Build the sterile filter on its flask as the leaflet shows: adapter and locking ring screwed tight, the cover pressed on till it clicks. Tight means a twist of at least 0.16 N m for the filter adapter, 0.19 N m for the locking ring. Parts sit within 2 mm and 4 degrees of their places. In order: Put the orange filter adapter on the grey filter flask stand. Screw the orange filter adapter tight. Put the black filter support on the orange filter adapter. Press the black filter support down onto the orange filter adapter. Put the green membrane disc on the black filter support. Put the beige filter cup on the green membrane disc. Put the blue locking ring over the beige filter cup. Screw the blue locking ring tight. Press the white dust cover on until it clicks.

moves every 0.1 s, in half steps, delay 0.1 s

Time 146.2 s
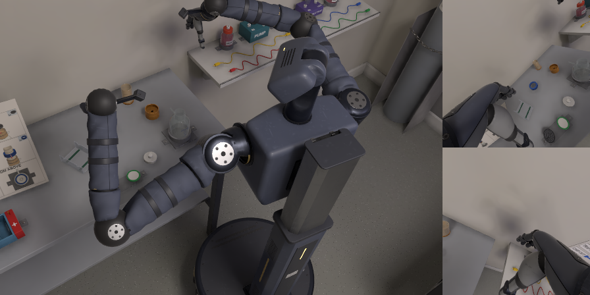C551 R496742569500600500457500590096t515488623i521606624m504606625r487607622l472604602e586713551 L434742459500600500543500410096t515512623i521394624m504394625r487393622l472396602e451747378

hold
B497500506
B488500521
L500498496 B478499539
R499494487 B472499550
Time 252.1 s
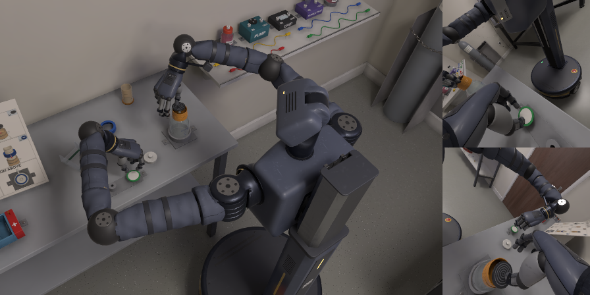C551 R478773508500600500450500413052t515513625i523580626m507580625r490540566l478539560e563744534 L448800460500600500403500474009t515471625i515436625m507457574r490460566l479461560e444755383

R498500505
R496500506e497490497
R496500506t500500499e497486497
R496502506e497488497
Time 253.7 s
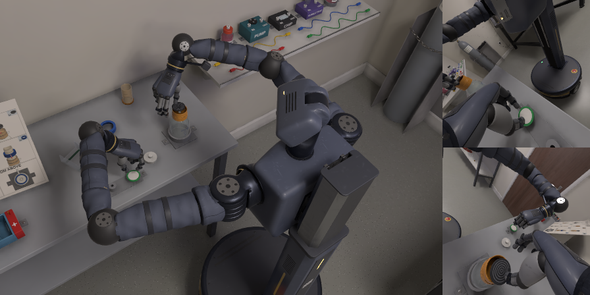C551 R477774509500600500450500413052t515513625i523580626m507580625r490540566l478539560e562741533 L448800460500600500403500474009t515471625i515436625m507457574r490460566l479461560e444755383

R503504497e503492503
R503502497e508494503
R503502497e506502504
R503502497e503502503
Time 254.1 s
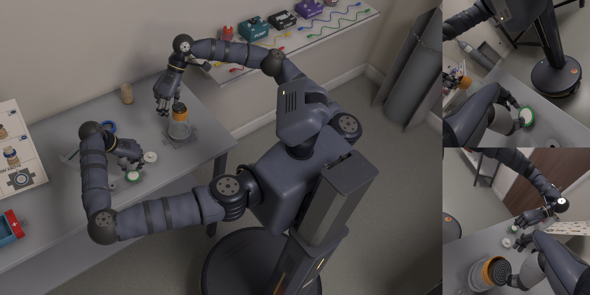C551 R477774508500600501450501413052t513512624i523580626m507580625r490540566l478539560e564738534 L448800461500600500403500474009t515471625i515436625m507457574r490460566l479461560e444755383

R504502498t502502500
R504502498t503502500
L500500500
Rt503502501
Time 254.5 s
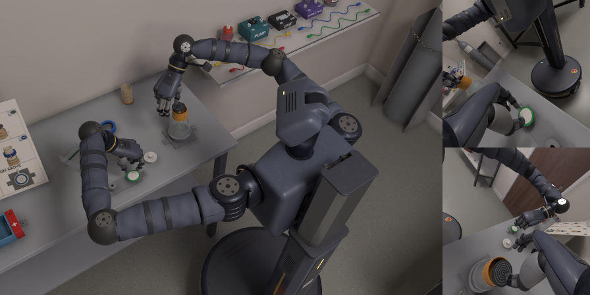C551 R478774508500600501451501413052t513513624i523580626m507580625r490540566l478539560e564738534 L448800460500600500403500474009t515471625i515436625m507457574r490460566l479461560e444755383

Rt503502501
Rt503502501
hold
Rt504502500
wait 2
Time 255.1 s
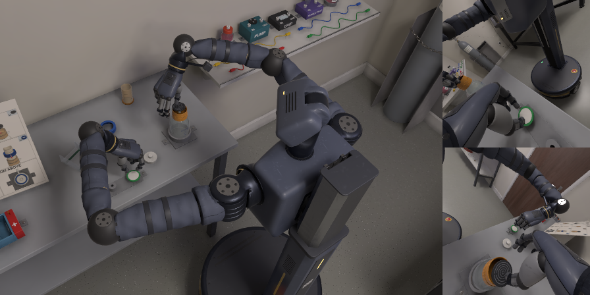C551 R478773508500600501451501413052t514513625i523580626m507580625r490540566l478539560e564738534 L448800460500600500403500474009t515471625i515436625m507457574r490460566l479461560e444755383

hold
hold
hold
hold
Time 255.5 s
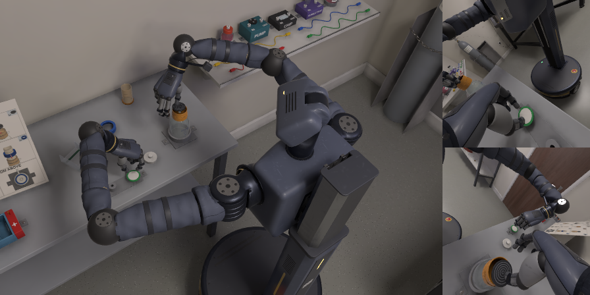C551 R478773508500600501450501413051t516513625i523580626m507580625r490540566l478539560e564738534 L448800460500600500403500474009t515471625i515436625m507457574r490460566l479461560e444755383

R499502498
hold
Rt501501500
R502500499
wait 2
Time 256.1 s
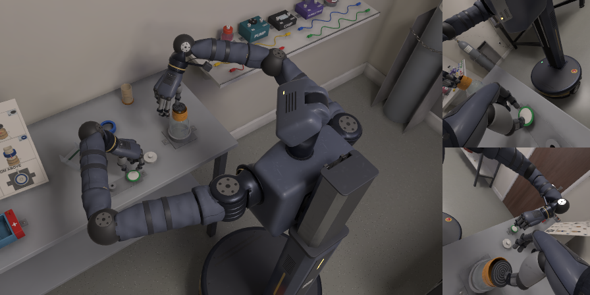C551 R478773508500600501451501413052t516513625i523580626m507580625r490540566l478539560e564738534 L448800460500600500403500474009t515471625i515436625m507457574r490460566l479461560e444755383

R500498500t500502500
R500496500
R503494501500504500500t499501500
R506496504500510500500t499499500
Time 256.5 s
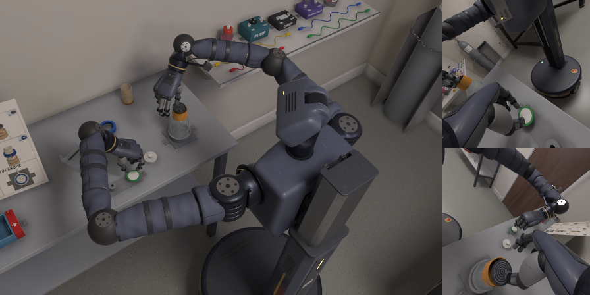C551 R478773508500600500450500413050t516515625i523580626m507580625r490540566l478539560e564738534 L448800460500600500403500474009t515471625i515436625m507457574r490460566l479461560e444755383

R510496509500518500500
R515496511500526500500
R519496514498530501500
R519498514498532501500
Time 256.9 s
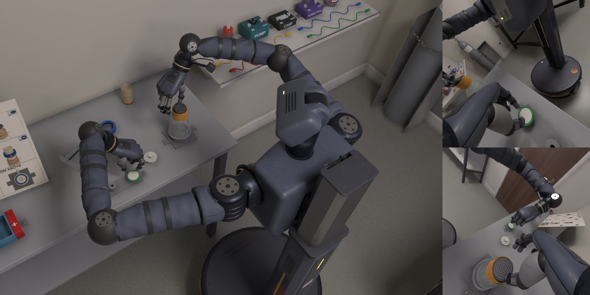C551 R480772510500600500437500422051t516514625i523580626m507580625r490540566l478539560e569736537 L448800460500600500403500474009t515471625i515436625m507457574r490460566l479461560e444755383

R516498513500532500500
R513500512500530500500
R512500508500524500500
R509500505500514500500
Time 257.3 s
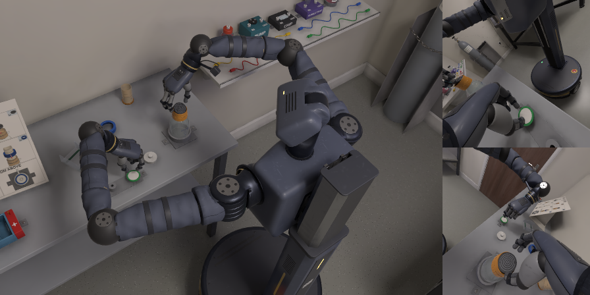C551 R484772512500600500421500439051t516514625i523580626m507580625r490540566l478539560e578733542 L448800460500600500403500474009t515471625i515436625m507457574r490460566l479461560e444755383

R503498501500506500500
R500500500
hold
hold
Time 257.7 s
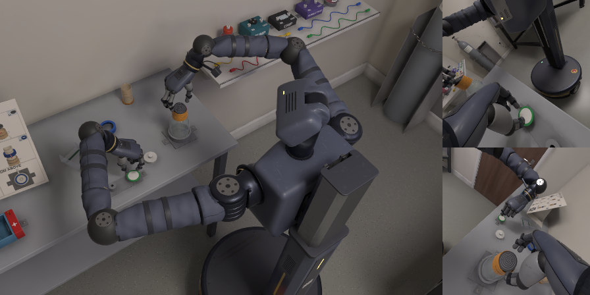C551 R484772513500600500418500442051t516514625i523580626m507580625r490540566l478539560e580732542 L448800460500600500403500474009t515471625i515436625m507457574r490460566l479461560e444755383

hold
R502498499500492500500
R502496499500482500500
R501494497500466500500
R503494497500448500500
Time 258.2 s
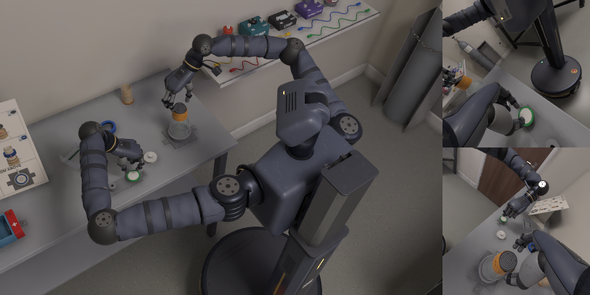C551 R485771513500600500422500437051t516514625i523580626m507580625r490540566l478539560e579733542 L448800460500600500403500474009t515471625i515436625m507457574r490460566l479461560e444755383

R504496494500428500500
R506498493500412500500
R505500491500402500500e413500436
R505500491500400500500e410486418
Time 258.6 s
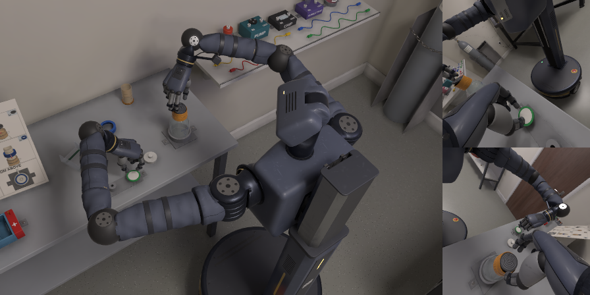C551 R485771512500600500463500407051t516514625i523580626m507580625r490540566l478539560e568738537 L448800461500600500403500474009t515471625i515436625m507457574r490460566l479461560e444755383

R505498491502426499500e432480429
R504498494502456499500
R504498500502470499500
R504502500501472497500
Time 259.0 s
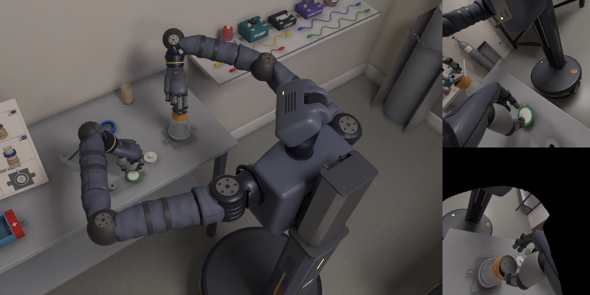C551 R486770510499600500518500402051t516514625i523580626m507580625r490540566l478539560e554735523 L448800460500600500403500474009t515471625i515436625m507457574r490460566l479461560e444755383

R501502497501472497500e468494455
R500502496500474500500e474478457
R501498497501482502500e484474466
R503498501
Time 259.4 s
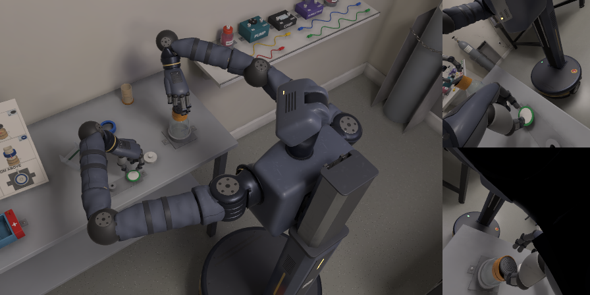C551 R487771510500600499538499407051t516514625i523580626m507580625r490540566l478539560e548733514 L448800460500600500403500474009t515471625i515436625m507457574r490460566l479461560e444755383

hold
hold
hold
R500500500
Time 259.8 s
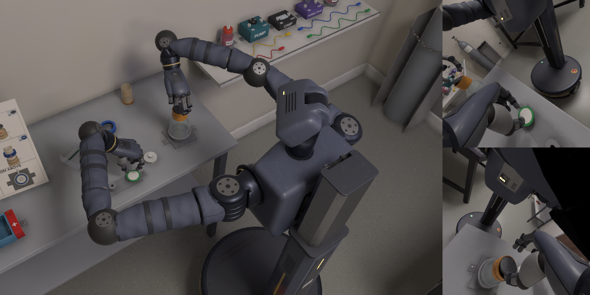C551 R487771510499600500541500409051t516514625i523580626m507580625r490540566l478539560e547732512 L448800461500600500403500474009t515471625i515436625m507457574r490460566l479461560e444755383

hold
hold
R497500497500508500500
R491500495500518500500
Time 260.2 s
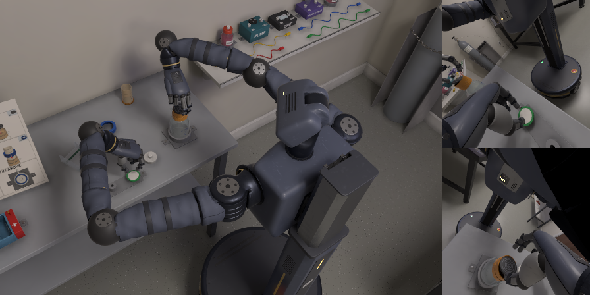C551 R487771510500600500541500409051t516514625i523580626m507580625r490540566l478539560e547732512 L448800460500600500403500474009t515471625i515436625m507457574r490460566l479461560e444755383

R487500495500528500500e513500521
R486500493500534500500e517502532
R486502493500536500500e521504535
R486502493500534500500e521504530
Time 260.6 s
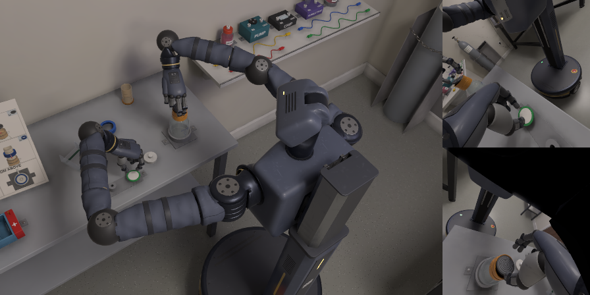C551 R484771509500600500523500403051t516514625i523580626m507580625r490540566l478539560e550732516 L448800460500600500403500474009t515471625i515436625m507457574r490460566l479461560e444755383

R489504494498526501500
R492504497498516501500
R496504500
R496506502501502502500
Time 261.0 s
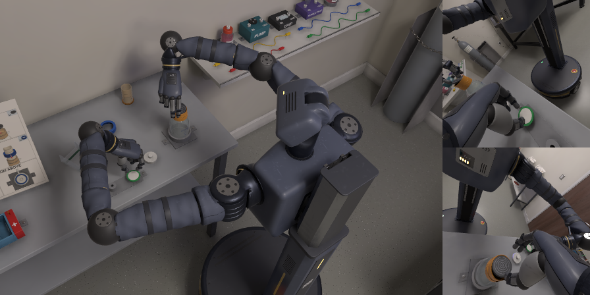C551 R482772507500600500503500400051t516514625i523580626m507580625r490540566l478539560e553732521 L448800460500600500403500474009t515471625i515436625m507457574r490460566l479461560e444755383

R497506503
R498504505500500500500
R496504506
R495506504
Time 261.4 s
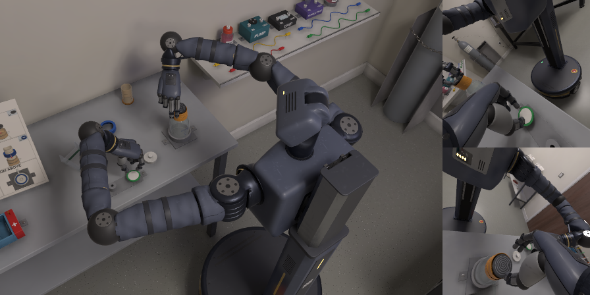C551 R481773508500600500502500400051t516514625i523580626m507580625r490540566l478539560e553733521 L448800460500600500403500474009t515471625i515436625m507457574r490460566l479461560e444755383

R496506506
R496506506
R496506506
R497504503
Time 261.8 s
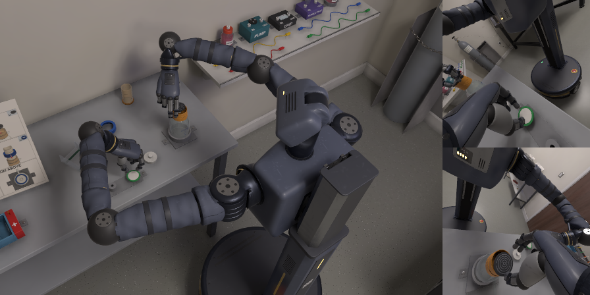C551 R480774509500600500502500400051t516514625i523580626m507580625r490540566l478539560e551734519 L448800460500600500403500474009t515471625i515436625m507457574r490460566l479461560e444755383

hold
R498502501t499500500
hold
R500500500
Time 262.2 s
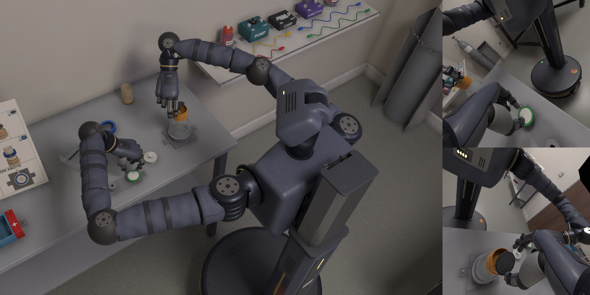C551 R479775510500600500502500400051t515514625i523580626m507580625r490540566l478539560e550735518 L448800460500600500403500474009t515471625i515436625m507457574r490460566l479461560e444755383

Rt500499500
hold
hold
hold
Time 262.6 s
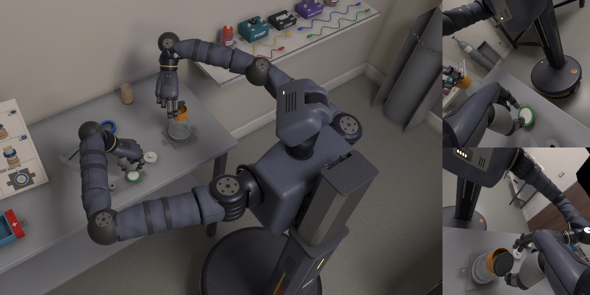C551 R479775510500600500502500400052t515513625i523580626m507580625r490540566l478539560e550735518 L448800460500600500403500474009t515471625i515436625m507457574r490460566l479461560e444755383

hold
hold
hold
hold
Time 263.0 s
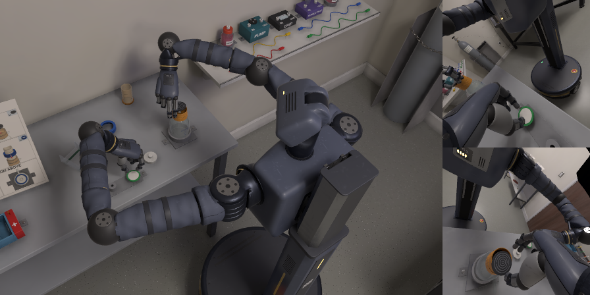C551 R479775510500600500502500400052t515513625i523580626m507580625r490540566l478539560e550735518 L448800460500600500403500474009t515471625i515436625m507457574r490460566l479461560e444755383

Rt500501500
R503498501
R504498500
R504496500
hold
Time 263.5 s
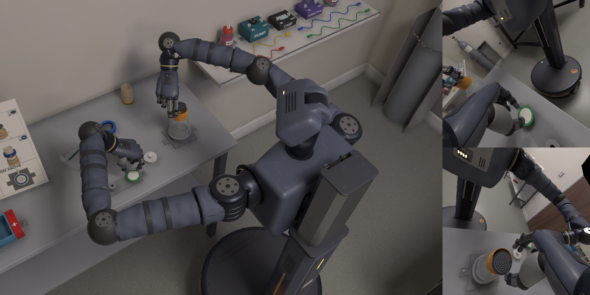C551 R480775510500600500502500400052t515513625i523580626m507580625r490540566l478539560e550735519 L448800460500600500403500474009t515471625i515436625m507457574r490460566l479461560e444755383

R502498499
hold
hold
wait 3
R502496506500496500500t500502500i500499500m500499500
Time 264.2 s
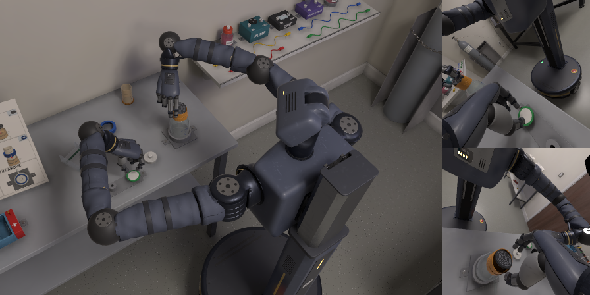C551 R480774510500600500502500400051t515513625i523580626m507580625r490540566l478539560e551735519 L448800460500600500403500474009t515471625i515436625m507457574r490460566l479461560e444755383

R506490508500494500500t501506499i500497499m500497499r500501498l501501498
R510486504t500501500i500499500m500499500r500501500l501500500
R515484500t500505500i500497500m500497500r500500499l501500499
R519486499t500500501r500500501l500500501
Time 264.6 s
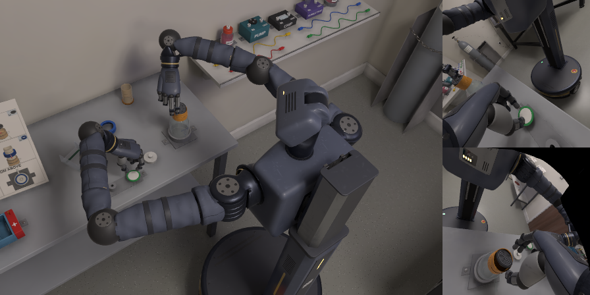C551 R481772511500600500505500400046t515517624i523578625m507578625r490540565l479539559e551734519 L448800460500600500403500474009t515471625i515436625m507457574r490460566l479461560e444755383

R519492494t500504500r500500499
R514498492t500499500r500500501
R510502492
R504504494
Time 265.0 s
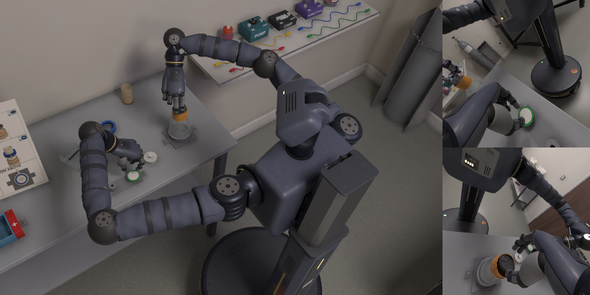C551 R485771510500600500505500400042t515519625i523576625m506576625r490540566l479539559e556731524 L448800461500600500403500474009t515471625i515436625m507457574r490460566l479461560e444755383

R502506499
R502506504
R501506508
R500506511
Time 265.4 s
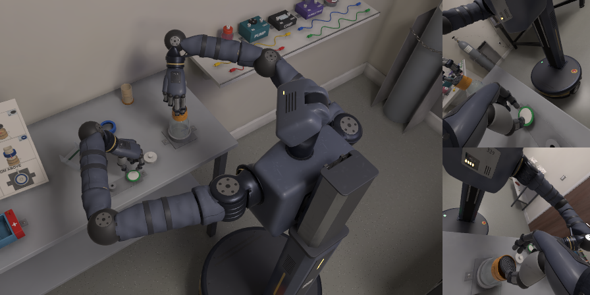C551 R485772509500600500505500400044t515517625i523576625m506576625r490540566l479539560e557732525 L448800460500600500403500474009t515471625i515436625m507457574r490460566l479461560e444755383

R500506511
R499506509
R499506509
R500506506
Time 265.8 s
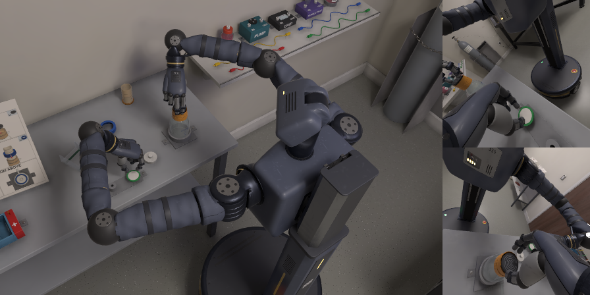C551 R485773512500600500505500400044t515517625i523576625m506576625r490540566l479539560e556733525 L448800460500600500403500474009t515471625i515436625m507457574r490460566l479461560e444755383

R500504506
R500504504
hold
hold
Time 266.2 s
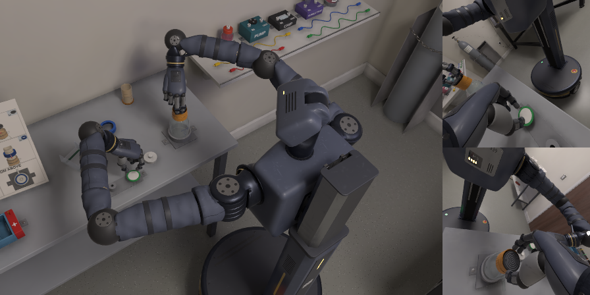C551 R485774513500600500505500400044t515517625i523576625m506576625r490540566l479539560e556733525 L448800460500600500403500474009t515471625i515436625m507457574r490460566l479461560e444755383

R501500502
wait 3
R501494497
R501488497
R500484496
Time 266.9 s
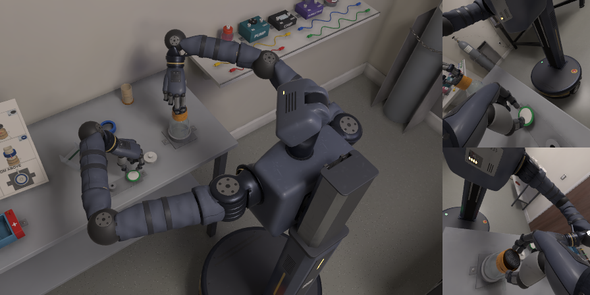C551 R485774513500600500505500400044t515517625i523576625m506576625r490540566l479539560e556733525 L448800461500600500403500474009t515471625i515436625m507457574r490460566l479461560e444755383

R501484493
R503486490
R502490488
R500494485
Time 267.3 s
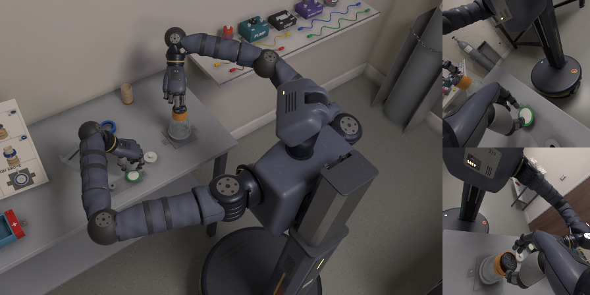C551 R485771512500600500505500400044t515517625i523576625m506576625r490540566l479539560e556732524 L448800460500600500403500474009t515471625i515436625m507457574r490460566l479461560e444755383

R501498482
R502500484
R502504488
R500508496
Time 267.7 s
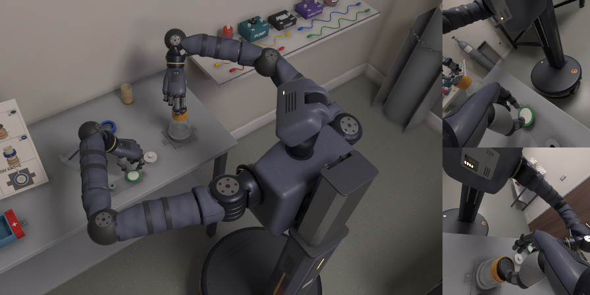C551 R485770508500600500505500400044t515517625i523576625m506576625r490540566l479539560e557731525 L448800460500600500403500474009t515471625i515436625m507457574r490460566l479461560e444755383

R500510500
R500510504
R500508506
R501506508
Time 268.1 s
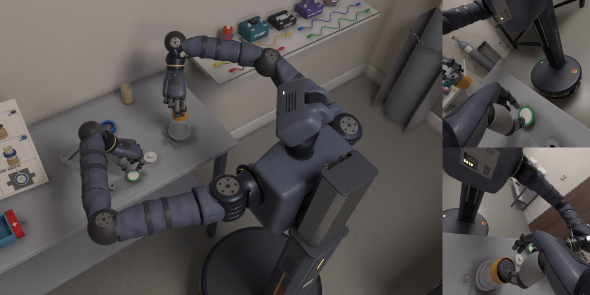C551 R485772508500600500505500400044t515517625i523576625m506576625r490540566l479539560e557732525 L448800460500600500403500474009t515471625i515436625m507457574r490460566l479461560e444755383

R500504506
R500504504
hold
R501500502
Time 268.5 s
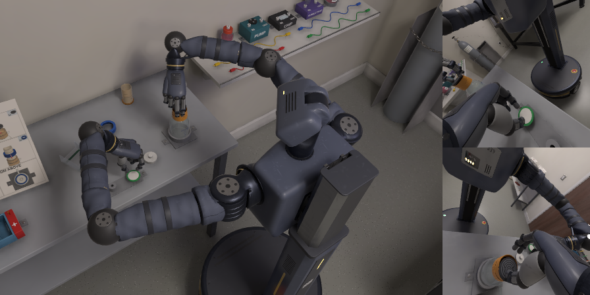C551 R485773509500600500505500400044t515517625i523576625m506576625r490540566l479539560e557732525 L448800460500600500403500474009t515471625i515436625m507457574r490460566l479461560e444755383

hold
hold
R501500502
R500500504
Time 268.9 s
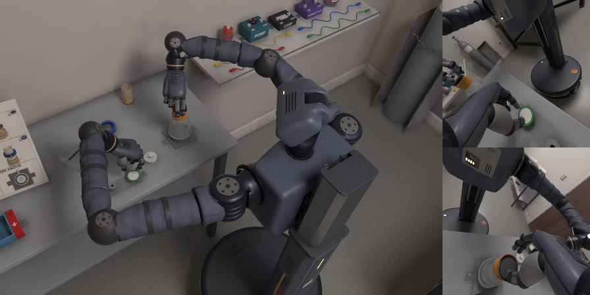C551 R485773509500600500505500400044t515517625i523576625m506576625r490540566l479539560e557732525 L448800460500600500403500474009t515471625i515436625m507457574r490460566l479461560e444755383

R501500508
R499500509
R499500509
R500500506
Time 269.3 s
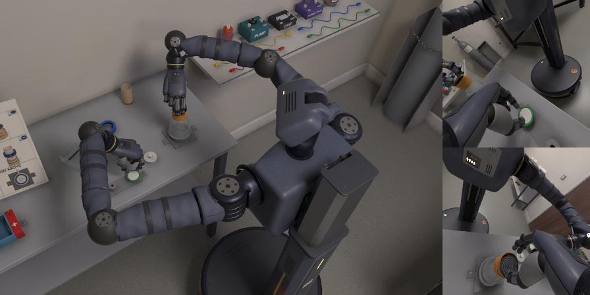C551 R485773511500600500505500400044t515517625i523576625m506576625r490540566l479539560e557733525 L448800460500600500403500474009t515471625i515436625m507457574r490460566l479461560e444755383

R500502506
R500504504
hold
R501502502
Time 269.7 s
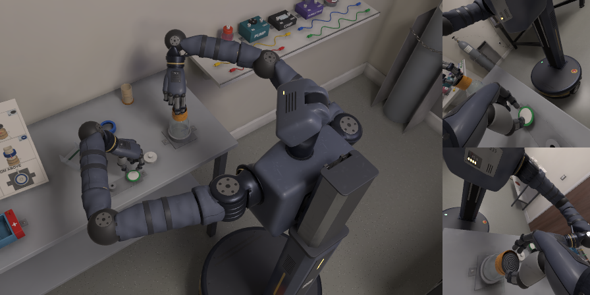C551 R485774512500600500505500400044t515517625i523576625m506576625r490540566l479539560e556733525 L448800460500600500403500474009t515471625i515436625m507457574r490460566l479461560e444755383

hold
hold
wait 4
R501500497
hold
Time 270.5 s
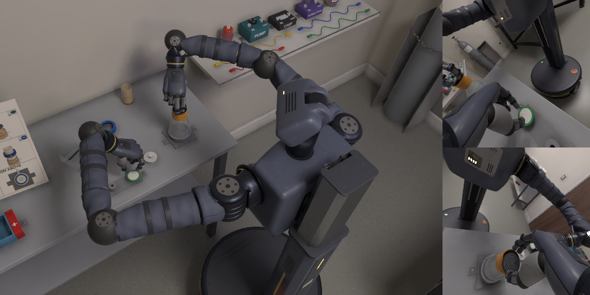C551 R485774513500600500505500400044t515517625i523576625m506576625r490540566l479539560e556733525 L448800460500600500403500474009t515471625i515436625m507457574r490460566l479461560e444755383

R500500496
R500500496
R500500496
R500500496
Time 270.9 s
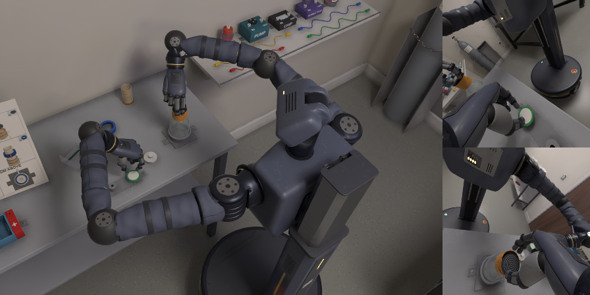C551 R485774512500600500505500400044t515517625i523576625m506576625r490540566l479539560e556733525 L448800460500600500403500474009t515471625i515436625m507457574r490460566l479461560e444755383

R502500495t500501500
hold
R501500497
hold
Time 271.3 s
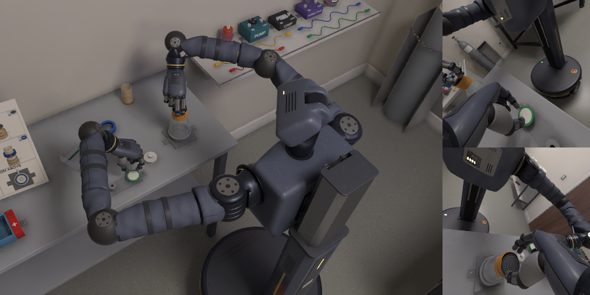C551 R485774511500600500505500400044t515516625i523576625m506576625r490540566l479539560e557733526 L448800460500600500403500474009t515471625i515436625m507457574r490460566l479461560e444755383

hold
hold
R499500498
Rt500502499
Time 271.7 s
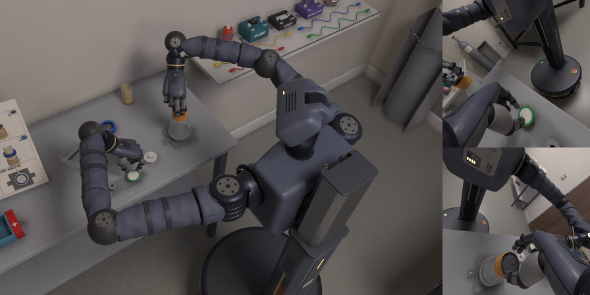C551 R485774511500600500505500400044t515517625i523576625m506576625r490540566l479539560e557733526 L448800460500600500403500474009t515471625i515436625m507457574r490460566l479461560e444755383

R500500496
hold
R501500497t500499500
R501500497
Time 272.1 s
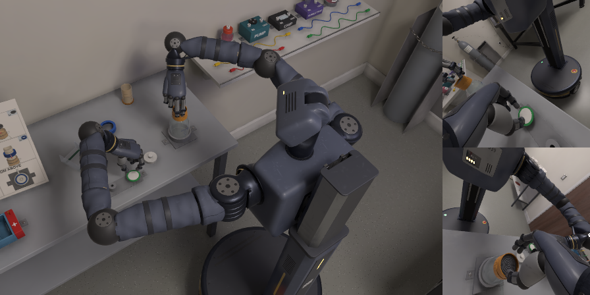C551 R485774510500600500505500400042t515519624i523576625m506576625r490540566l479539560e557733526 L448800460500600500403500474009t515471625i515436625m507457574r490460566l479461560e444755383

Rt500499501
R499500498
hold
hold
